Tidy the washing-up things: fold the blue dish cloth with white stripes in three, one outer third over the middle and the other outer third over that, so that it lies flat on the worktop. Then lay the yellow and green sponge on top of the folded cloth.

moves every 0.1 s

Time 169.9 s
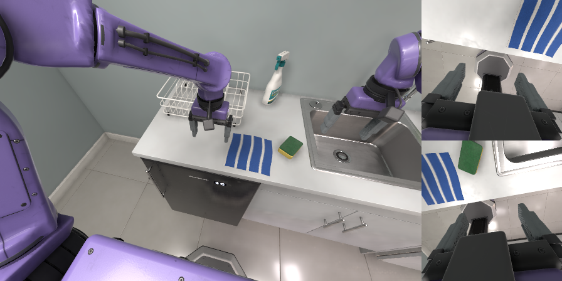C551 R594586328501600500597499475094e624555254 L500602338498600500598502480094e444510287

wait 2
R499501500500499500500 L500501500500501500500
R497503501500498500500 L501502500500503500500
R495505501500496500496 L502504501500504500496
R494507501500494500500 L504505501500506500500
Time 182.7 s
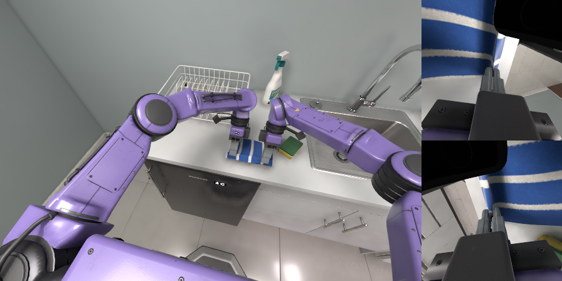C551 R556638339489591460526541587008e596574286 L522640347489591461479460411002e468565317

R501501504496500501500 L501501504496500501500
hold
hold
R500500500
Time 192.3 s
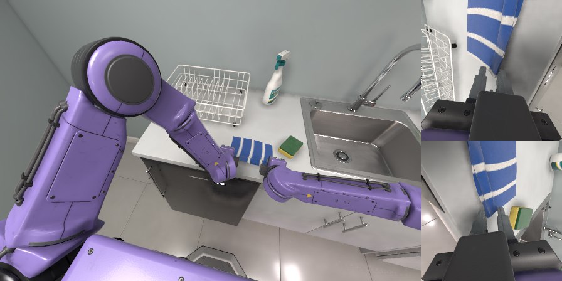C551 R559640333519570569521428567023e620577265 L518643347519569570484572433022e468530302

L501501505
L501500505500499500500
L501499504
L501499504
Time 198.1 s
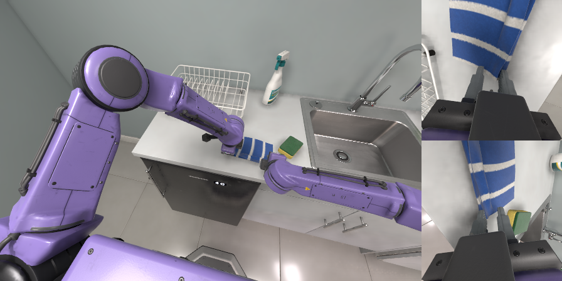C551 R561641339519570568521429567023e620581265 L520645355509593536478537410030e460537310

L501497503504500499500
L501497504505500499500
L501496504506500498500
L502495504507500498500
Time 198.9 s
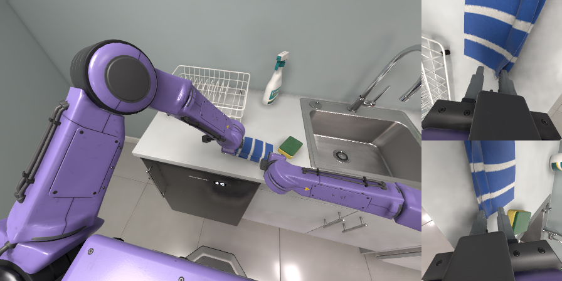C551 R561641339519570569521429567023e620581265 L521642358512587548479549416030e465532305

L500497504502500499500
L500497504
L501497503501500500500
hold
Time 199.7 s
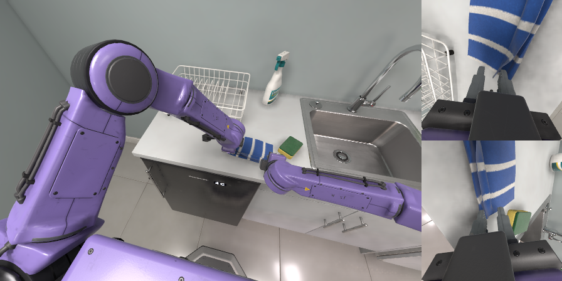C551 R561641339519570568521429567023e620581265 L522642359513586549480551416023e466532305

L501505502494500501500
L501505502493500501495
L501504500495500501500
L500504498497500501495
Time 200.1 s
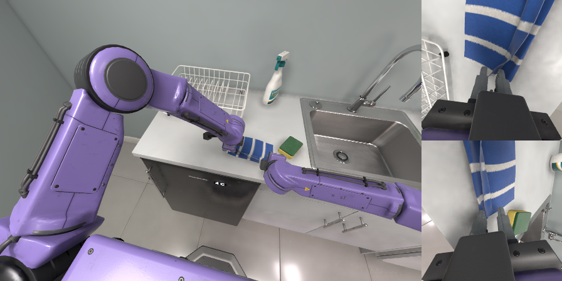C551 R561641338519570568521429567023e620581265 L522643360512589543479545413013e463535308

L499503497
L499502497500500500496
L499501497
L499501497500500500497
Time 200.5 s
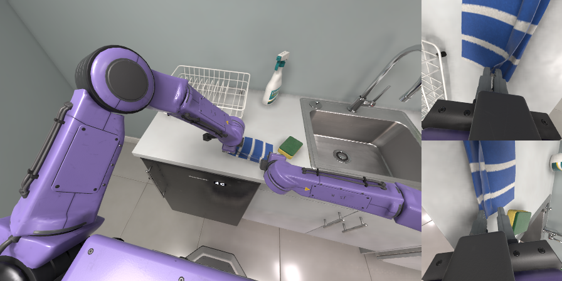C551 R561641339519570568521429567023e620581265 L522644359512590543479545413002e463536309

L498501497
L499501497500500500505
hold
L500500499500500500497
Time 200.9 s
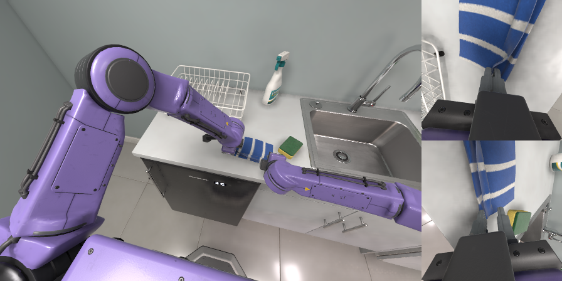C551 R561641339519570568521429567023e620581265 L521645358512590543479544413003e463535308

hold
hold
hold
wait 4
L500499500498500500500
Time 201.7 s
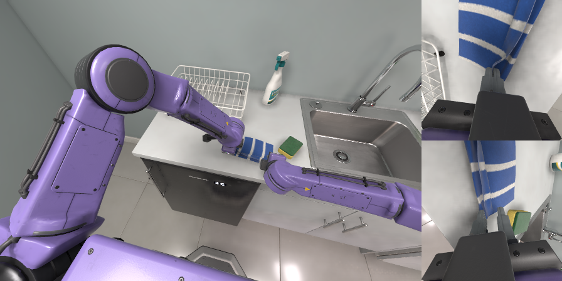C551 R561641339519570568521429567023e620581265 L521644358511590543479544413002e463535308

L500498501496500501500
L500497501493500502500
L500496500491500503500
L501495499489500503500
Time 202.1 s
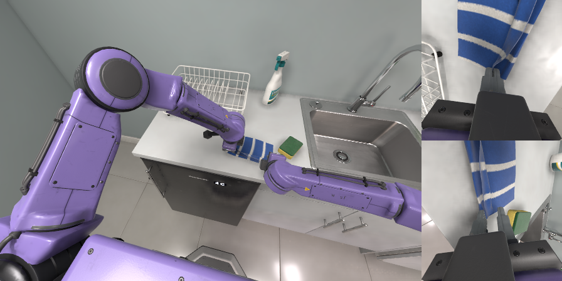C551 R561641339519570568521429567023e620581265 L522643358509593535478536409002e460537311

L501494498487500503500
L501493498486500504500
L501493498485500504500
L501492497484500504500
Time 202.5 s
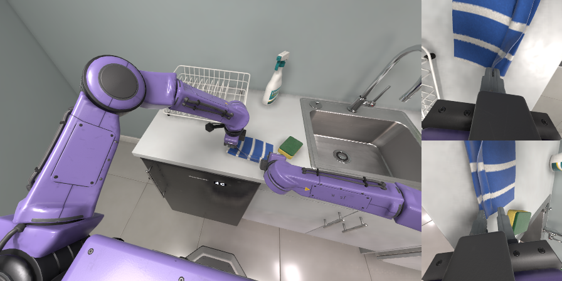C551 R561641339519570568521429567023e620581265 L522641358505598519477520405002e456543315

L500491497485500504500
L500490496486500504500
L500490496488500504500
L501491496490500503500
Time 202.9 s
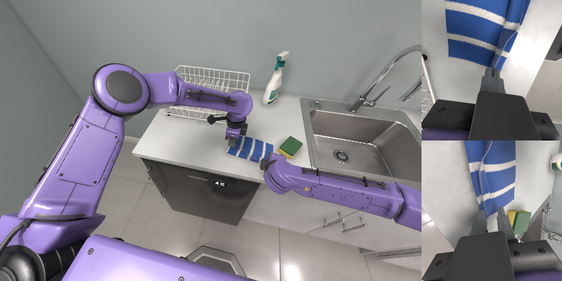C551 R561641339519570568521429567023e620581265 L522638357501600504477504403002e456547316

L501492497491500502500
L501494498493500502500
L501495498494500502500
hold
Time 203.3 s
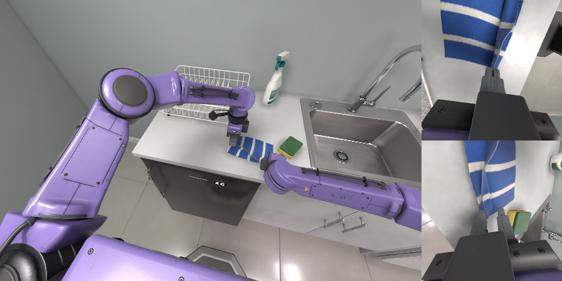C551 R561641339519570568521429567023e620581265 L522635356498600494477494403002e458550317

hold
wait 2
R499499500
R497499499500499500503
R496498498
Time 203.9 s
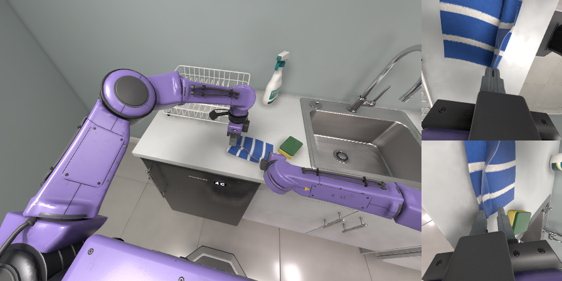C551 R561641339519570568521429567026e620581265 L522635356498600494477493403002e459550317

R494497497500500500503
R493497498
R492497499
R491498501499500500500
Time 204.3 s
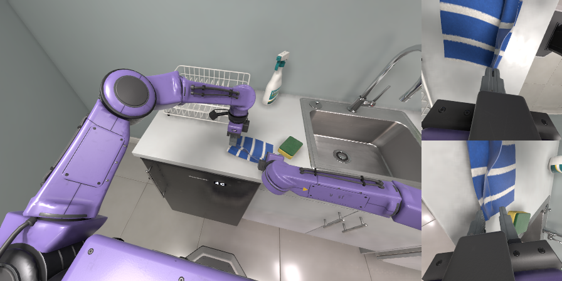C551 R559640338519570569521429567029e619581266 L522635356498600494477493403002e459550317

R491497502499500500505
R489498503
R489498504499500500503
R487498505
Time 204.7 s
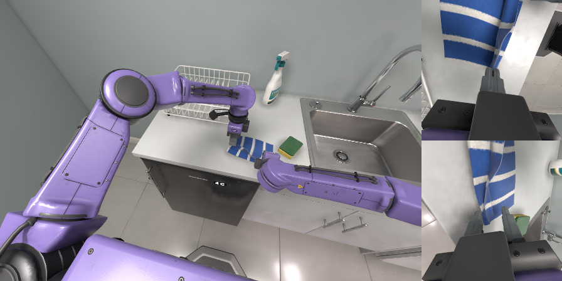C551 R555639339519571568521430568037e616580269 L522635356498600494477493403002e459550317

R487498506498500501503
R487499506
R488499506
R488500506498499500500
